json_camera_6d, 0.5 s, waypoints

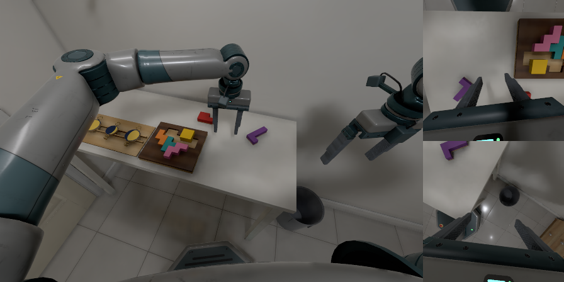R 395 46 496, 0 62 79, 100 -8 6, 128. L 54 -44 650, 0 62 79, -99 -11 8, 65. Camera 568, 0 -61 -79
{"right": {"position": [0.395, 0.046, 0.496], "rotation": [-0.098, -0.783, 0.614, 0.995, -0.078, 0.060], "gripper": 0.128}, "left": {"position": [0.054, -0.044, 0.650], "rotation": [-0.135, 0.779, -0.612, -0.991, -0.108, 0.082], "gripper": 0.065}}

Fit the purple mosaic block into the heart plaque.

{"right": {"position": [0.395, 0.046, 0.496], "rotation": [-0.098, -0.784, 0.613, 0.995, -0.078, 0.060], "gripper": 0.128}, "left": {"position": [0.153, -0.046, 0.663], "rotation": [-0.723, 0.549, -0.418, -0.690, -0.569, 0.447], "gripper": 0.065}}
